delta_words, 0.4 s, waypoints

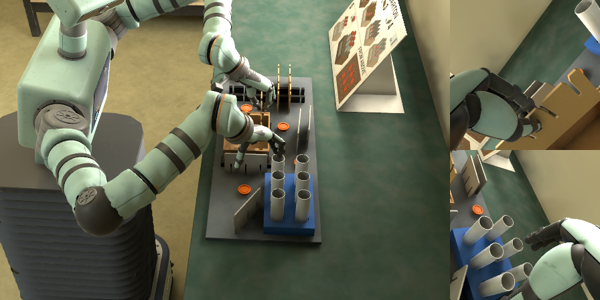R 56 931 968, 0 100 0, 89 0 45, 81, tips 13 -10 103, 18 89 104, 3 90 105. L 77 995 1226, 8 99 8, -99 8 8, 0, tips 13 -34 104, 20 -46 105, 6 -45 105. Base. Camera 1146, -1 68 73, 100 2 0

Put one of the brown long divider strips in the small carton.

R near 1 tipaway 0t500500500i500500500m500500500 L down 6 near 2 tipnear 1 cw 1t501491497i499503498m499504498 B500500500
